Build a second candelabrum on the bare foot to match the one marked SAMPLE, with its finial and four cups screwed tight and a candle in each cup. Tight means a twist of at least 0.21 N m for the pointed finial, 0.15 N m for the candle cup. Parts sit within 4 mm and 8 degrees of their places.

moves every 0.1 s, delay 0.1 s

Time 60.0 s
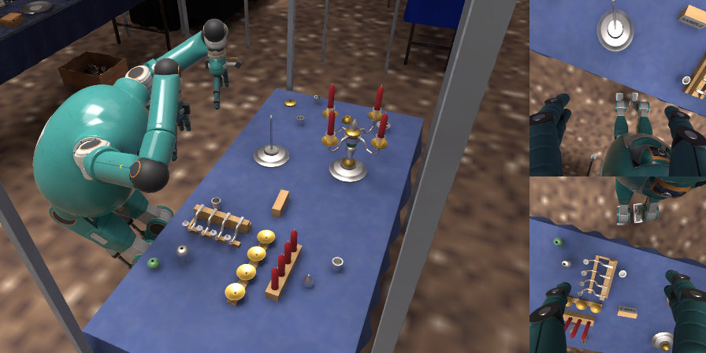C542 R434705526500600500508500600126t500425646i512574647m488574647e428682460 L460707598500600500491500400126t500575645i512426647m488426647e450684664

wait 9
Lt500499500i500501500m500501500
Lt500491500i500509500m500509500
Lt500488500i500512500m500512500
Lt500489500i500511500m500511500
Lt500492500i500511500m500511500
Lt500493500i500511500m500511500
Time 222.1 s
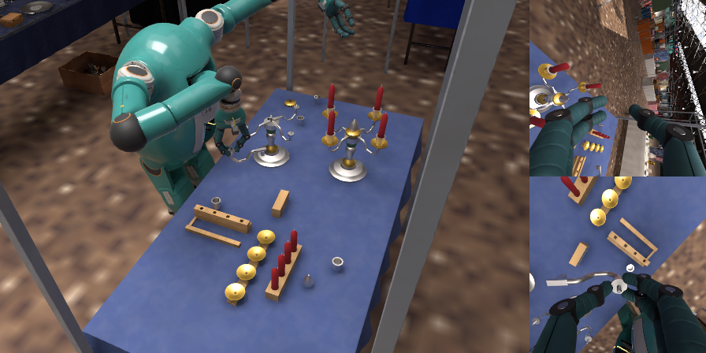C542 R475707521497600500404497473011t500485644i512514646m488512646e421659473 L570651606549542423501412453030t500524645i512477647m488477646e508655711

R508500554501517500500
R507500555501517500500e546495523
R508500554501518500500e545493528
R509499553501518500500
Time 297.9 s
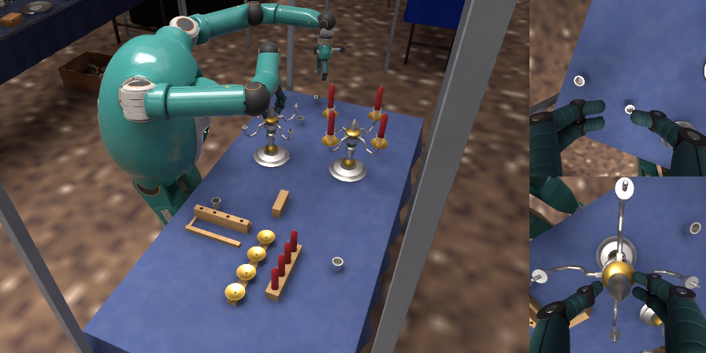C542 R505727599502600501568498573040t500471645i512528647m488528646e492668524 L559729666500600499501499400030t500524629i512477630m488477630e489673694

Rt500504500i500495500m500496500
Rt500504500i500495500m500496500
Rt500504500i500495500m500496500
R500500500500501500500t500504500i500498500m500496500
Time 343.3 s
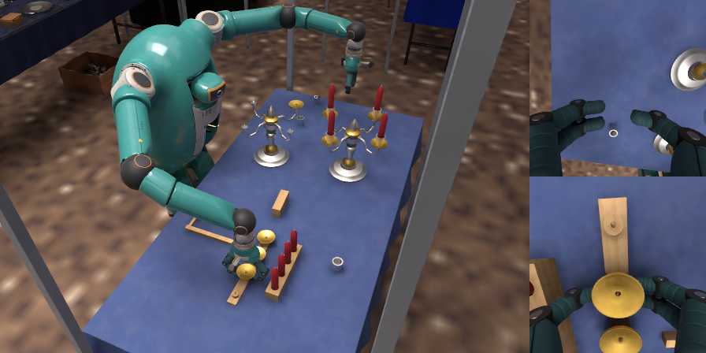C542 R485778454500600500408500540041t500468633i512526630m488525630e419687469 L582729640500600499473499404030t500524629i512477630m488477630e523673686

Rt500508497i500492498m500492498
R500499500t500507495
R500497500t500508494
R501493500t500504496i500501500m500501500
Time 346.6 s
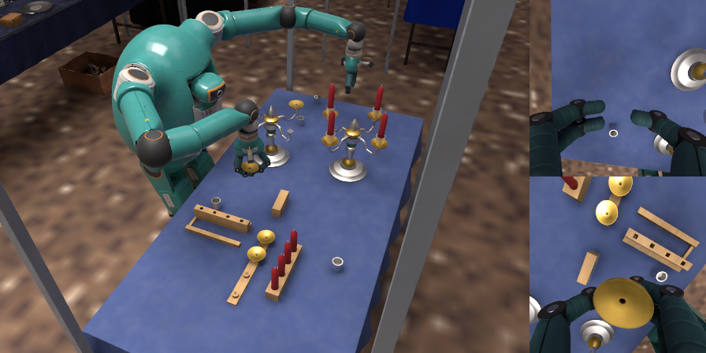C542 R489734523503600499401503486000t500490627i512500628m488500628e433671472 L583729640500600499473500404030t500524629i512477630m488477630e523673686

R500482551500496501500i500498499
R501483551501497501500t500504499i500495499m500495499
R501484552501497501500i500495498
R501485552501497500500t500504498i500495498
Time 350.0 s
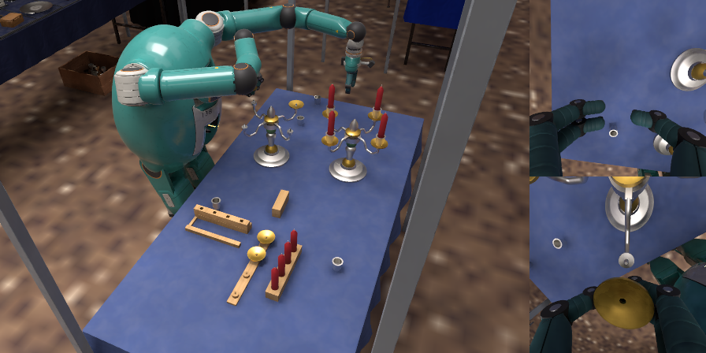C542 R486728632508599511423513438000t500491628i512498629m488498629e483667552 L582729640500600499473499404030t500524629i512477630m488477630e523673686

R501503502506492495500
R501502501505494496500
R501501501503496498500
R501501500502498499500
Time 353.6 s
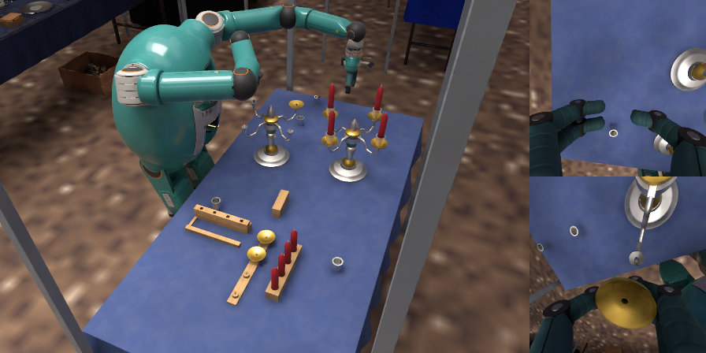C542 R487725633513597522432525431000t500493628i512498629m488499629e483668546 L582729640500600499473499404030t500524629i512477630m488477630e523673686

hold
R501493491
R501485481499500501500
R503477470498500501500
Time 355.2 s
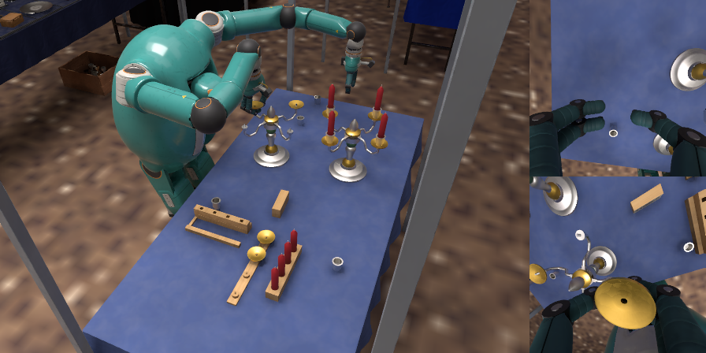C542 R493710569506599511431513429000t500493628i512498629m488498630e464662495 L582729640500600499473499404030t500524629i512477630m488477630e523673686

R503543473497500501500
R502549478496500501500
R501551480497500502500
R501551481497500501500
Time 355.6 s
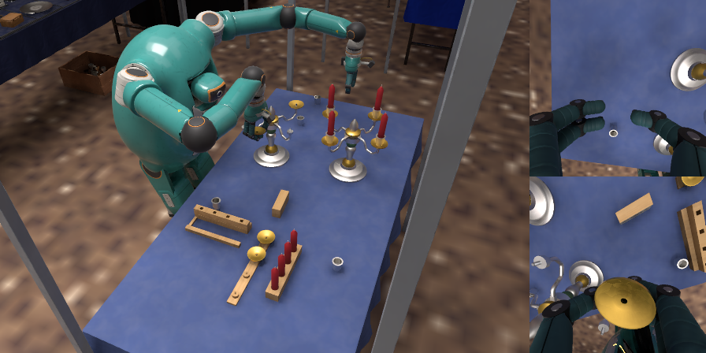C542 R494729557504600507431508428000t500493628i512498629m488498630e457672487 L582729640500600499473499404030t500524629i512477630m488477630e523673686

R500551480497500501500
R500551480497500501500e490522496
R500552481497500501500e491522497
R502547482498500501500e492521498
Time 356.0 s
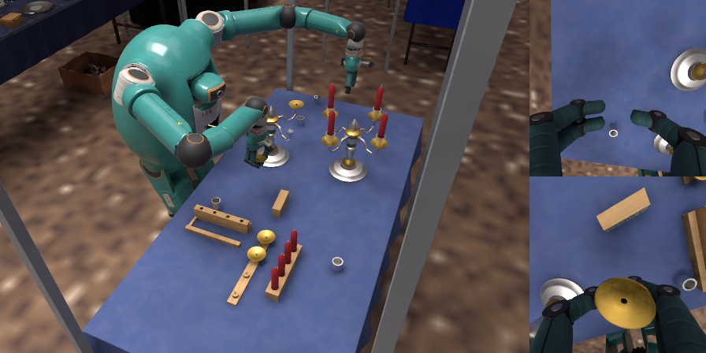C542 R494751548502600503431503428000t500493628i512498629m488498630e453683485 L583728640500600499473499404030t500524629i512477630m488477630e523673686

R501543483498500501500e493520499
R501528488
R501515495499500500500
R502514498
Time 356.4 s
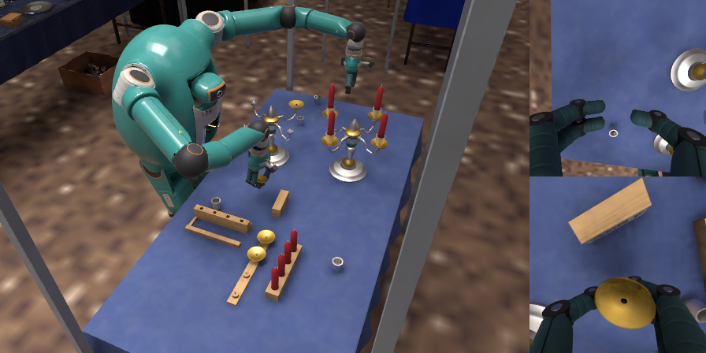C542 R495767542500600500431500428000t500493628i512498629m488498630e450691484 L583729640500600499473499404030t500524629i512477630m488477630e523673686

R502519499
R501520500
R500518500
R499515500
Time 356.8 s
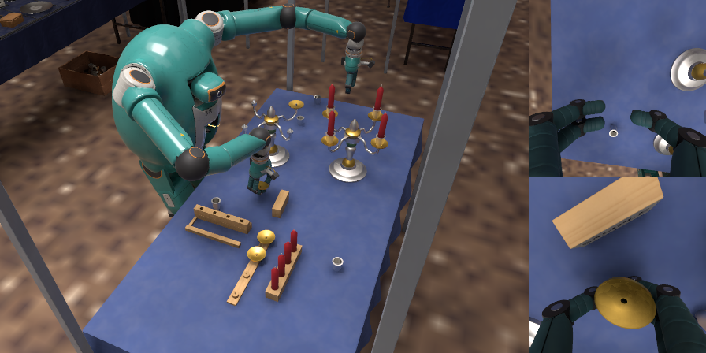C542 R495775542500600500431500428000t500493628i512498629m488498630e450695486 L583729640500600499473499404030t500524629i512477630m488477630e523673686

R500510500
R500505500
R500503500
hold
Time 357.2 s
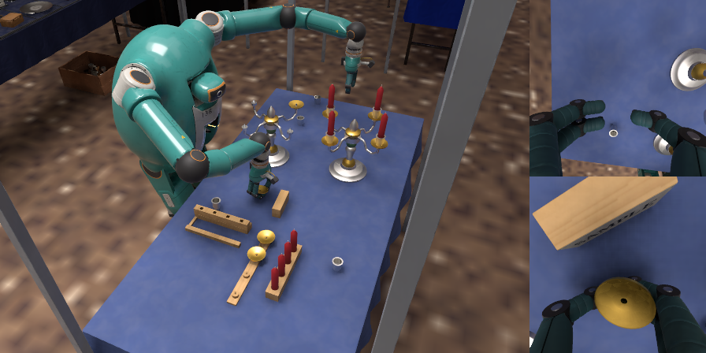C542 R495779542500600500431500428000t500493628i512498629m488498630e450698487 L582729640500600499473499404030t500524629i512477630m488477630e523673686

R500501500
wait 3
Rt500504498i500498499m500497498
Rt500499500i500505501m500504500
Rt500495501i500513502m500512501
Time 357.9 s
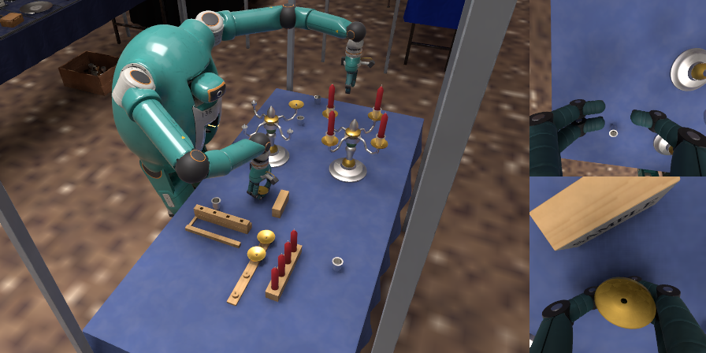C542 R495779542500600500431500428000t500493628i512498629m488498630e450698487 L583729640500600499473499404030t500524629i512477630m488477630e523673686

Rt500494502i500514502m500514501
hold
Rt500496501
hold
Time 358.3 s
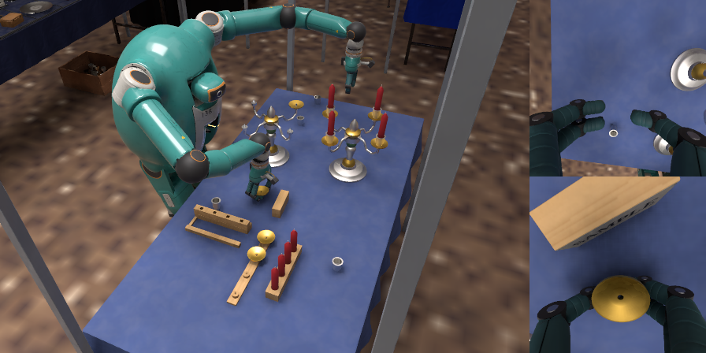C542 R495779542500600500431500428006t500487630i512510631m488511631e450698487 L582729640500600499473499404030t500524629i512477630m488477630e523673686

hold
hold
hold
Rt500497499i500503499m500503499
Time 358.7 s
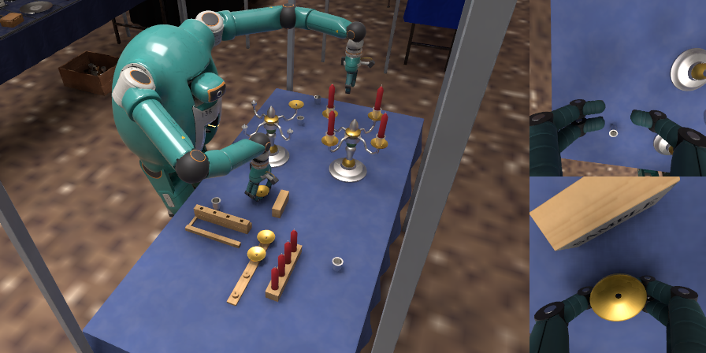C542 R495779542500600500431500428011t500485630i512513631m488513631e450698487 L582729640500600499473499404030t500524629i512477630m488477630e523673686

Rt500494500i500505500m500505500
Rt500494499i500505500
hold
Rt500500499i500502500
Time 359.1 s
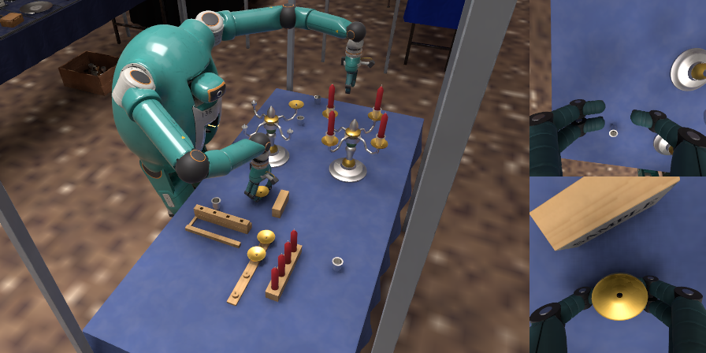C542 R495779542500600500431500428020t500480630i512516631m488517631e450698487 L582729640500600499473499404030t500524629i512477630m488477630e523673686

Rt500502500i500501499
Ri500501499
hold
hold
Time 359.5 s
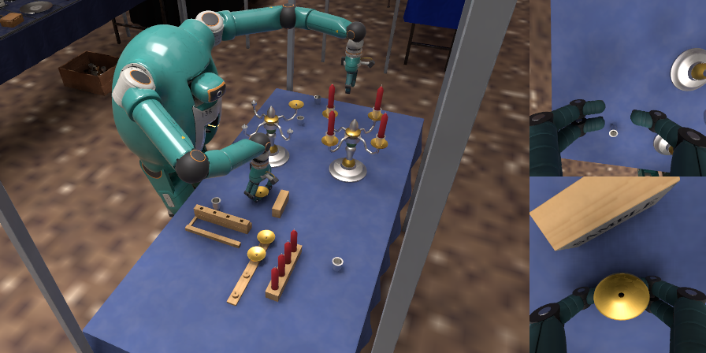C542 R495779542500600500431500428021t500480629i512519631m488518631e450698487 L582729640500600499473499404030t500524629i512477630m488477630e523673686

R501499501494500506500t500501500
R501498502490500510500t500497500i500504500m500504500
R501498502492500507500t500496500
R500499500i500504500
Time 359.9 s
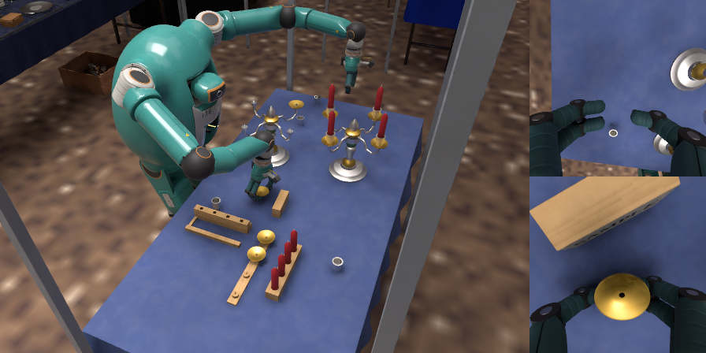C542 R495779542493599493431490428022t500480629i512520630m488519631e455698491 L582729640500600499473500404030t500524629i512477630m488477630e523673686

Ri500501500
Rt500499500
Ri500499500
hold
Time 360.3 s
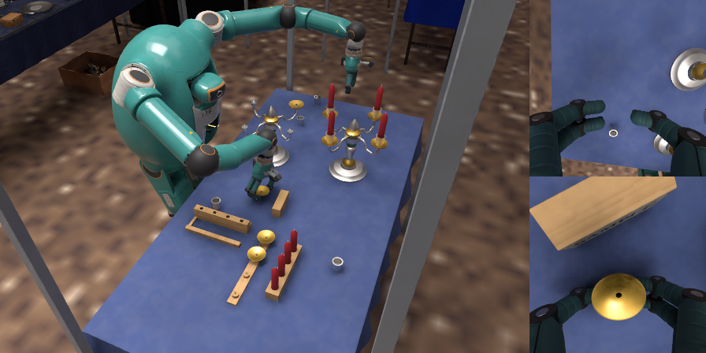C542 R495779542491599490431486428029t500477630i512523631m488522631e456697492 L582729640500600499473500404030t500524629i512477630m488477630e523673686

hold
hold
R500495500t500501500
R500490500
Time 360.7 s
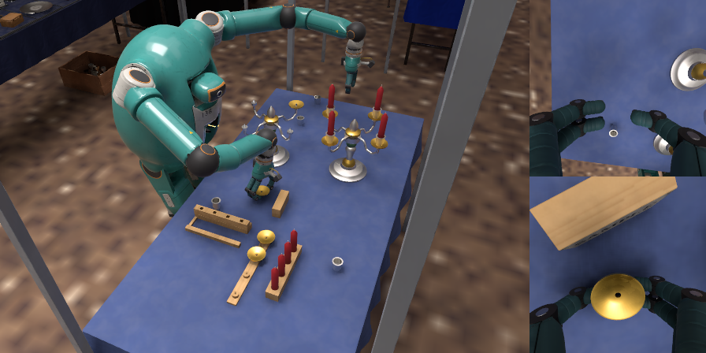C542 R495778542491599490432486428029t500476630i512522631m488522631e456697492 L582729640500600499473499404030t500524629i512477630m488477630e523673686

R500482500500499500500
R500474501501498501500t500501499
R501464502501495500500
R501457502501492500500
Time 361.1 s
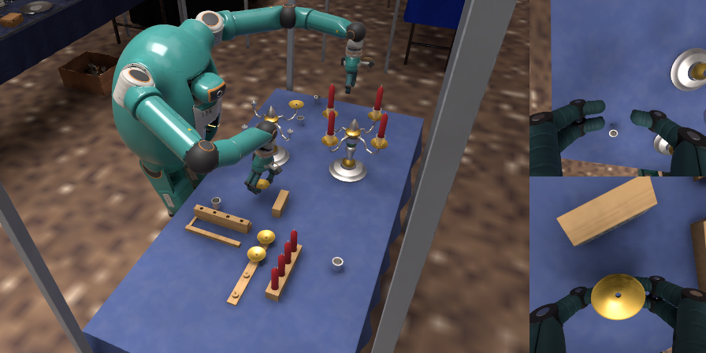C542 R495771542491599490433486427029t500476630i512522631m488522631e456693491 L582729640500600499473499404030t500524629i512477630m488477630e523673686

R501450503502490500500
R503447505502489500500
R507453513502488500500
R512461522502488500500
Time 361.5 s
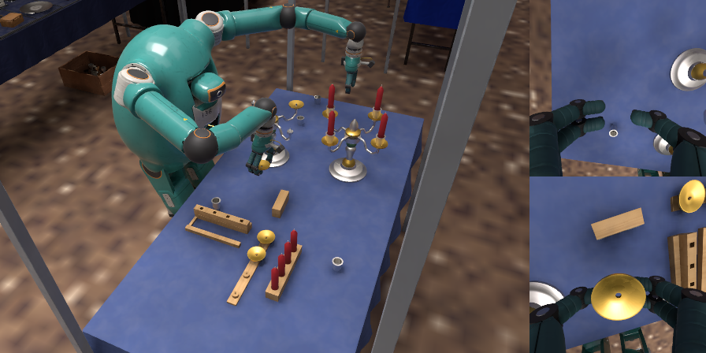C542 R496748544493599491445489417028t500477629i512522631m488522631e457682488 L582729640500600499473499404030t500524629i512477630m488477630e523673686

R518470533502488500500
R523476541502489500500
R524479543502489500500
R522480541502489499500
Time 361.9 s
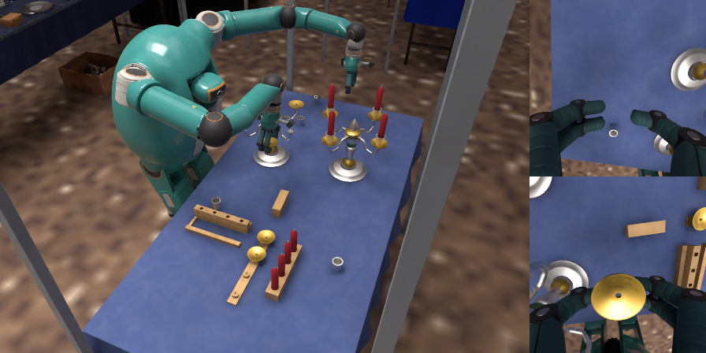C542 R505735559495600493461492408028t500477629i512522631m488522631e466675498 L583729640500600499473500404030t500524629i512477630m488477630e523673686

R518484535502491499500
R515488528502493500500t500500501
R512491521502495500500
R509493515501496499500
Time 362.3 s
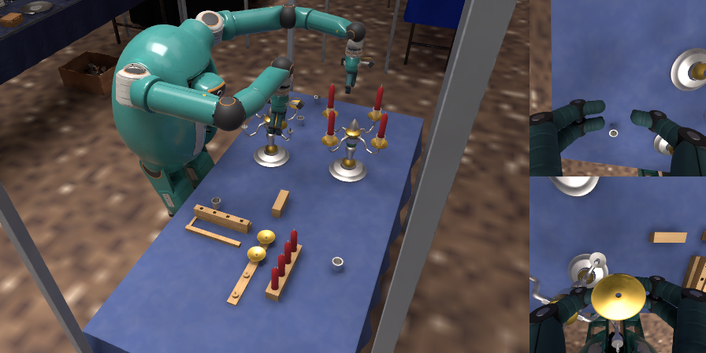C542 R512729574495600496473494404028t500477630i512522631m488522631e475672511 L582729640500600499473500404030t500524629i512477630m488477630e523673686

R505496509500497499500t500501500
R503497505
Rt500501499
hold
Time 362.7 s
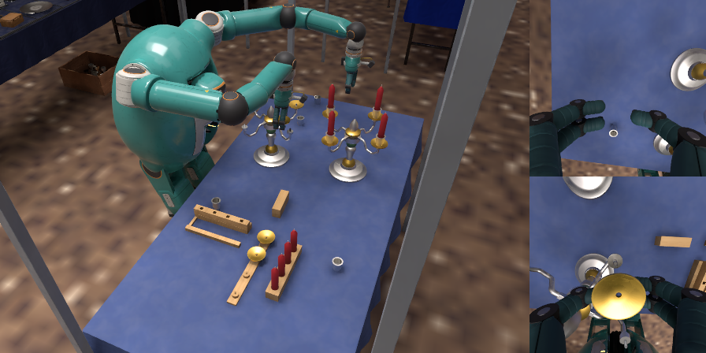C542 R514727577496600496476495403028t500477630i512522631m488522631e477671516 L582729640500600499473499404030t500524629i512477630m488477630e523673686

R500499500
hold
hold
hold
R506503499
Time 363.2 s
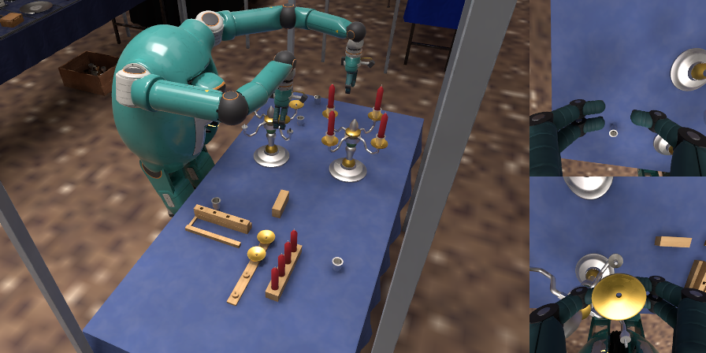C542 R514727577496600496476495403028t500477629i512522631m488522631e477670516 L582729640500600499473499404030t500524629i512477630m488477630e523673686

R511507497t500499500
R515511496501500501500
R516512496
R511509497
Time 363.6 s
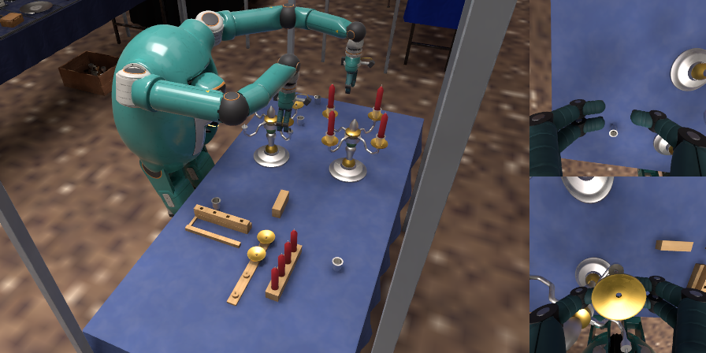C542 R518729576496600496476495403028t500477630i512522631m488522631e478672517 L582729640500600499473499404030t500524629i512477630m488477630e523673686

R504505499
R500503500
hold
R500501500
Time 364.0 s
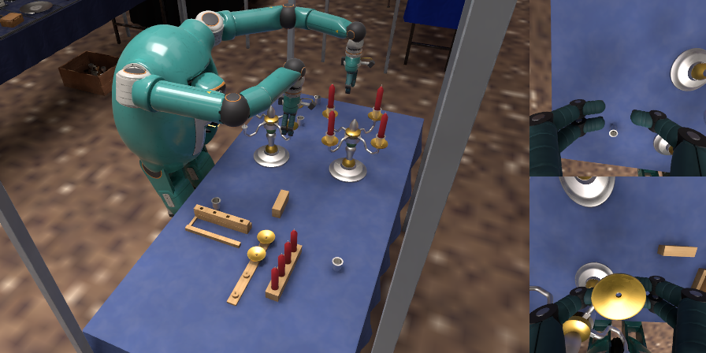C542 R521732576495600497476496403029t500476630i512522631m488522631e478673519 L582729640500600499473499404030t500524629i512477630m488477630e523673686

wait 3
R500500500t500501500
R501501500t500501499
R501503500
R500504500
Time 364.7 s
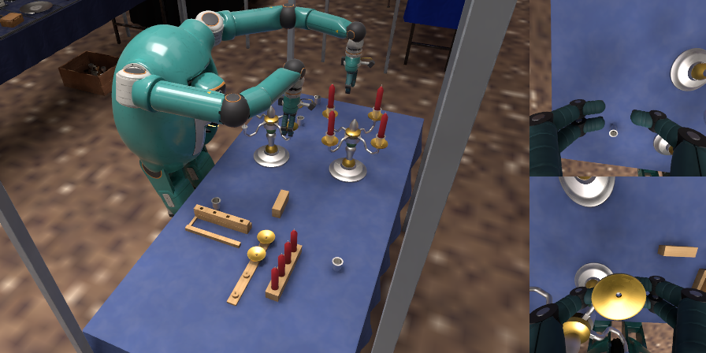C542 R521733576496600497476496403028t500477630i512522631m488522631e478674519 L582729640500600499473499404030t500524629i512477630m488477630e523673686

R500503500
R500501501
R500501501
hold
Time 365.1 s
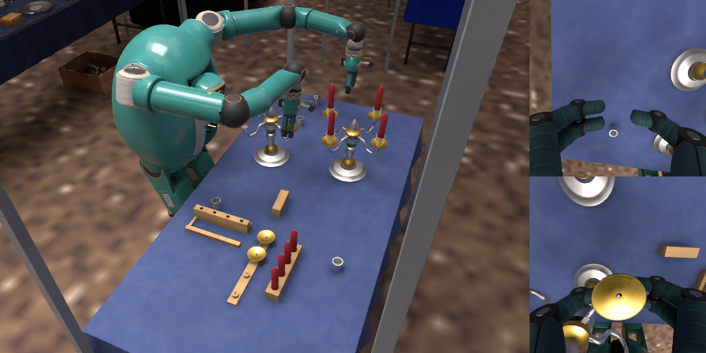C542 R521734576496600497476496403028t500477629i512522631m488522631e478674519 L582729640500600499473499404030t500524629i512477630m488477630e523673686

Rt500500501
hold
hold
hold
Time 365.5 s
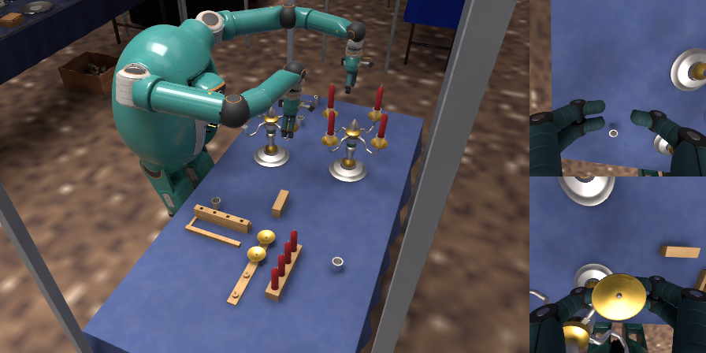C542 R521734576496600497476496403028t500477630i512522631m488522631e478675519 L582729640500600499473499404030t500524629i512477630m488477630e523673686

R500501500
R499502500
R499504500499499500500
R499504500t500500499
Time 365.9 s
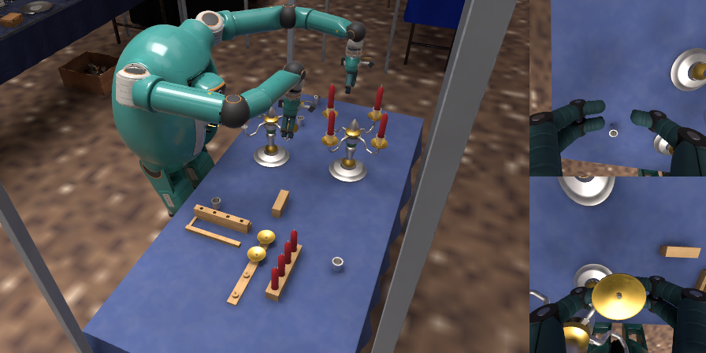C542 R521735576496600497476496403028t500477630i512522631m488522631e478675519 L583729640500600499473499404030t500524629i512477630m488477630e523673686

R500504500499500501500
R500503500t500496500i500504500m500504500
Rt500488502i500512503m500512503
Rt500486508i500516510m500516510
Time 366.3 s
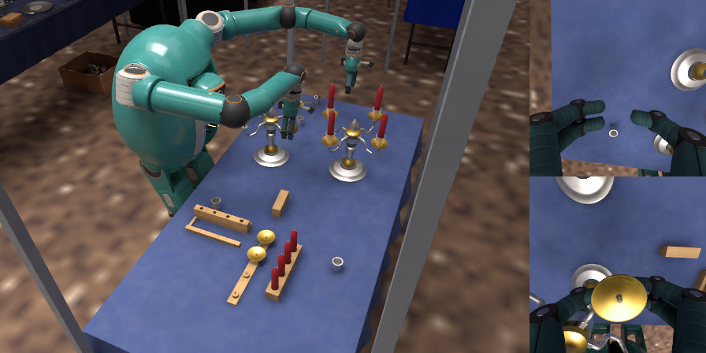C542 R521736576495600495477494403028t500477629i512522631m488522631e478675520 L582729640500600499473499404030t500524629i512477630m488477630e523673686

Rt500486510
Ri500508507m500509507
Rm500503502
hold
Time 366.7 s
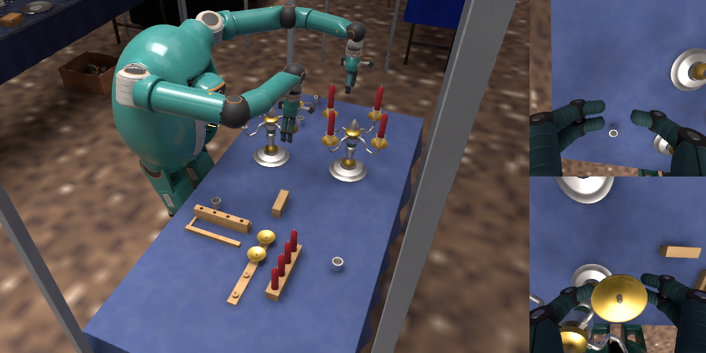C542 R521737576495600495477494403061t500460639i512539640m488539641e478676520 L582729640500600499473499404030t500524629i512477630m488477630e523673686

hold
hold
hold
hold
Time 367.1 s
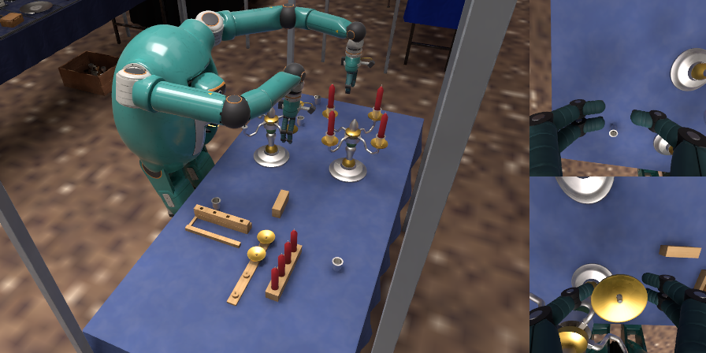C542 R521737576495600495477494403064t500459640i512540641m488540641e478676520 L582729640500600499473499404030t500524629i512477630m488477630e523673686

hold
hold
R501494500
R501487500
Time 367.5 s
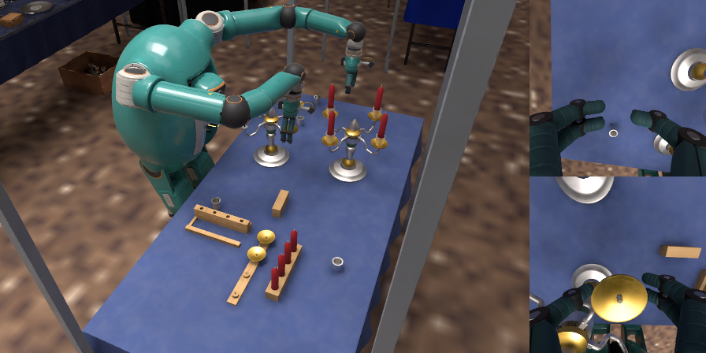C542 R521736576495600495477494403063t500459640i512540641m488540641e478676520 L582729640500600499473499404030t500524629i512477630m488477630e523673686

R499478500500499500500
R494473499500496500500t500502497i500498497m500498497
R488471498500492500500t500503500i500498500m500498500
R483473496501487501500t500501499i500499498m500499498
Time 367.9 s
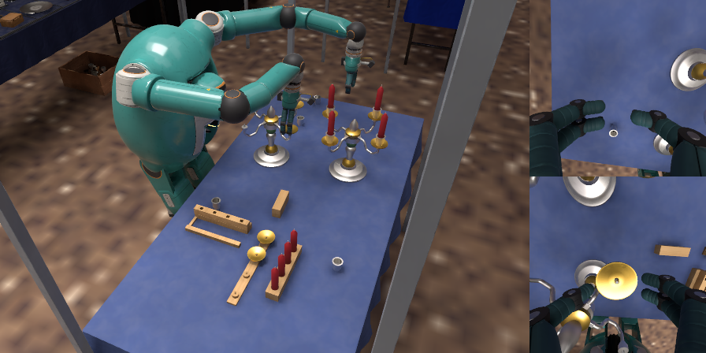C542 R520726576495600495481494402061t500460639i512538640m488538640e478671519 L583729640500600499473499404030t500524629i512477630m488477630e523673686

R481480487501484501500t500502501i500498500m500498500
R481490476502483502500t500506499i500495499m500495499
R483503463503484502500t500500501i500500499m500499500
R485513454503484502500t500498499m500502499
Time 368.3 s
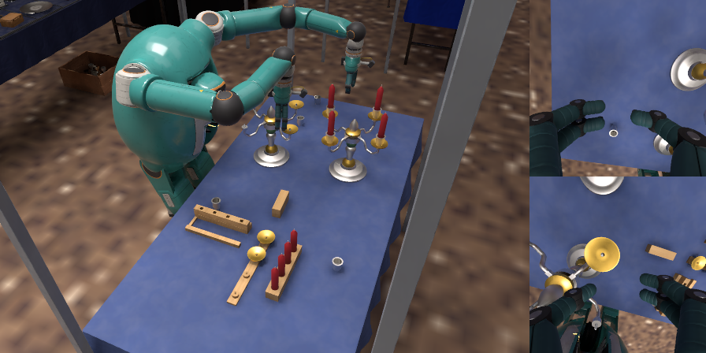C542 R512719568495600496504496400054t500464639i512536640m488536639e474667510 L582729640500600499473499404030t500524629i512477630m488477630e523673686

R485518450503484503500t500496499i500503499
R485520449503484503500
R485520450503485502500i500501500m500501500
R485519449502485502500
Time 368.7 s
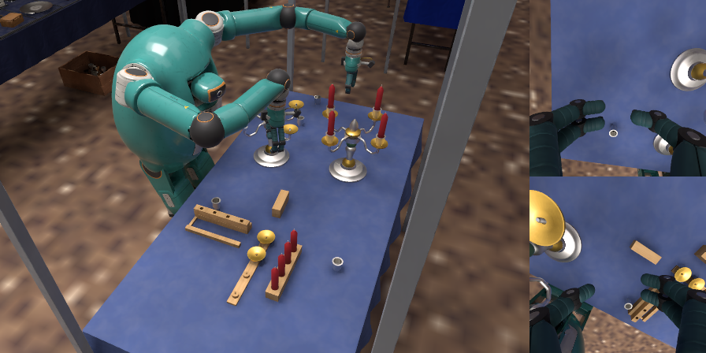C542 R505728546492600500528502404060t500461638i512538639m488538639e462672492 L583729640500600499473499404030t500524629i512477630m488477630e523673686

R485517449502484502500
R486516450503484503500
R486517450503484503500
R486519449503484502500
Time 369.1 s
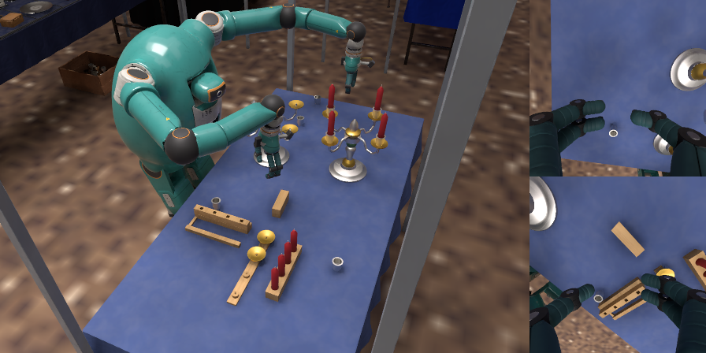C542 R499735524489599502549507413060t500461638i512538639m488538639e447675480 L582729640500600499473499404030t500524629i512477630m488477630e523673686

R487522450502484500500
R490524451501483498500
R493526451500483497500
R494527451500483496500
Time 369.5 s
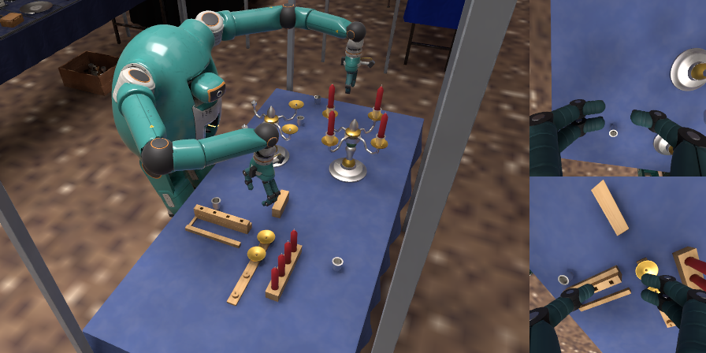C542 R494745502489599502569509429060t500461638i512538639m488538639e434677472 L582729640500600499473499404030t500524629i512477630m488477630e523673686

R495527454500483495500
R495526458500484495500
R496522463500486496500e486502496
R497517469499489496500
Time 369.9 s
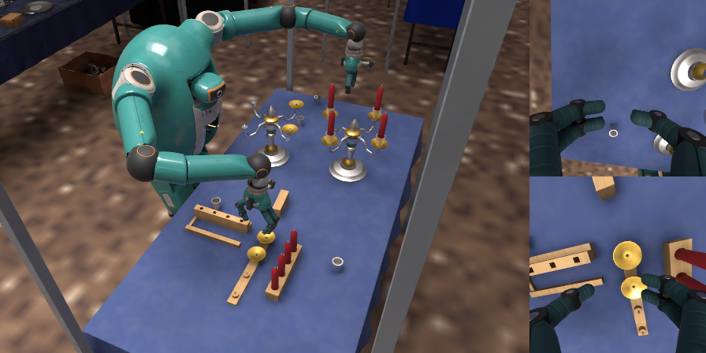C542 R492756483495600501585504447060t500461638i512538639m488538639e424680469 L582729640500600499473499404030t500524629i512477630m488477630e523673686

R499512475499491497500
R499510480500493498500
R499507486500495498500
R500504492
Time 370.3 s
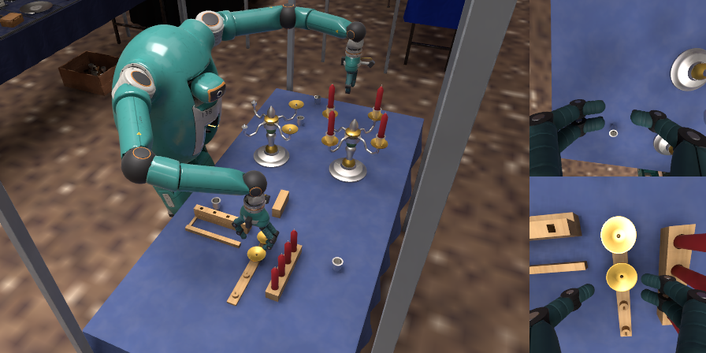C542 R491762473499600500591501458060t500461638i512538639m488538639e421681468 L582729640500600499473499404030t500524629i512477630m488477630e523673686

R500502496
R500501498500499500500
hold
hold
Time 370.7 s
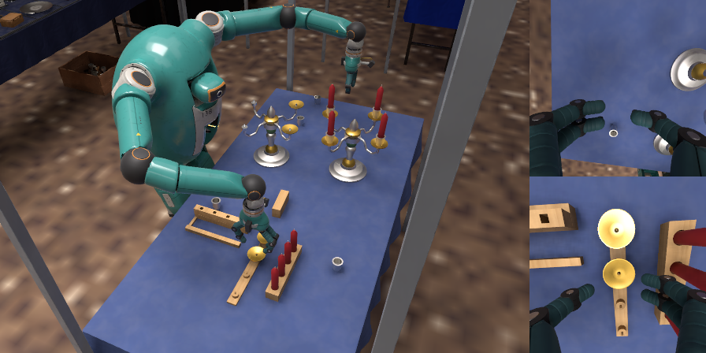C542 R491762471500600500592500460060t500461638i512538639m488538639e420682468 L583729640500600499473499404030t500524629i512477630m488477630e523673686

R501506500
R501513501
R501520501
R501523501
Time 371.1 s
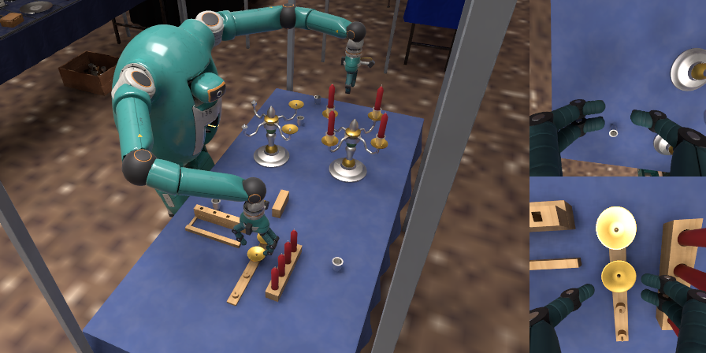C542 R492766471500600500592500460060t500461638i512538639m488538639e421683468 L582729640500600499473499404030t500524629i512477630m488477630e523673686

R501522500
R501518499
R501513499
R500511500
